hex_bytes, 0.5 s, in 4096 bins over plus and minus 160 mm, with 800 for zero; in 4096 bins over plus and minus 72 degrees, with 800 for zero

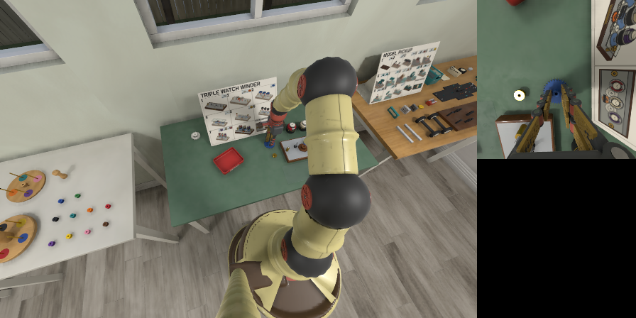R 184 857 572, 0 100 0, -24 0 97, 22. Base. Camera 886, 0 88 47, 100 0 0

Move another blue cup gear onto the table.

8087F67A2800800800C87800800800
